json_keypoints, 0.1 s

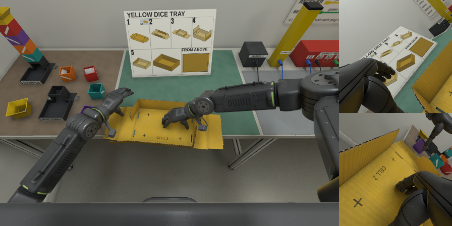R 443 -27 814, 1 2 -100, 10 100 2, 81, tips 13 -11 103, 17 88 105, 3 89 106, -10 90 102, -24 88 86. L 506 175 895, 50 -25 -83, -73 38 -56, 81, tips 13 11 103, 18 -89 104, 4 -90 106, -11 -90 102, -24 -88 86. Base. Head 0 57. Camera 121 0 1426, 54 0 -84, 0 -100 0
{"right": {"points": [442.2, -29.2, 933.8, 438.1, -76.6, 812.7, 447.9, 23.5, 815.0], "thumb": [12.8, -10.7, 102.9], "index": [17.4, 87.8, 104.7], "middle": [3.4, 89.4, 105.7], "ring": [-10.3, 89.6, 102.2], "little": [-23.9, 88.1, 85.6]}, "left": {"points": [445.8, 204.9, 994.4, 468.9, 194.0, 866.9, 542.9, 155.6, 923.2], "thumb": [12.6, 10.6, 103.2], "index": [17.7, -89.0, 103.9], "middle": [3.7, -89.6, 105.6], "ring": [-10.5, -90.0, 102.1], "little": [-23.6, -87.9, 85.7]}, "base": [0.0, 0.0, 0.000], "head": [-0.001, 1.001]}

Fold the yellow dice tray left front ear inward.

{"right": {"points": [442.7, -27.7, 929.5, 437.9, -77.5, 809.4, 447.6, 22.7, 809.6], "thumb": [13.3, -10.4, 103.0], "index": [17.4, 89.4, 104.5], "middle": [3.2, 88.0, 106.9], "ring": [-10.4, 89.7, 102.1], "little": [-23.3, 88.1, 85.4]}, "left": {"points": [408.9, 215.3, 1007.9, 432.0, 204.2, 880.5, 505.6, 165.9, 936.4], "thumb": [13.0, 11.0, 102.7], "index": [17.7, -89.8, 103.7], "middle": [3.4, -89.0, 105.6], "ring": [-10.6, -90.1, 102.1]}, "base": [0.1, 0.0, 0.000], "head": [0.000, 1.001]}
